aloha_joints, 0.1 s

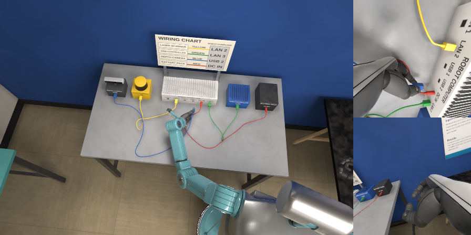R joints -11 66 10 119 97 -31 35, 449 -276 181, 15 85 -50, 99 -15 4, 8, tips 18 30 106, 18 64 108, 7 43 74. L joints 16 32 32 79 57 -79 125, 518 522 50, 91 -38 -15, 14 -6 99, 0, tips 15 -35 125, 16 -55 126, 6 -45 63. Torso joints 339. Base. Camera -112 390 1434, 37 14 -92, 36 -93 1
[0.283, 0.555, 0.551, 1.377, 1.000, -1.375, 2.181, 0.00, 0.015, -0.035, 0.125, 0.016, -0.055, 0.126, 0.006, -0.045, 0.063, -0.196, 1.150, 0.166, 2.083, 1.688, -0.533, 0.611, 0.09, 0.018, 0.030, 0.106, 0.018, 0.064, 0.108, 0.007, 0.043, 0.074, 0.339, 0.000, 0.000, 0.000]

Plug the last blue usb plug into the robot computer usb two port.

[0.329, 0.523, 0.566, 1.306, 0.989, -1.331, 2.246, 0.00, 0.018, -0.054, 0.118, 0.020, -0.036, 0.118, 0.006, -0.045, 0.063, -0.196, 1.149, 0.166, 2.083, 1.688, -0.533, 0.610, 0.09, 0.018, 0.030, 0.106, 0.018, 0.064, 0.108, 0.007, 0.043, 0.074, 0.339, 0.000, 0.000, 0.000]
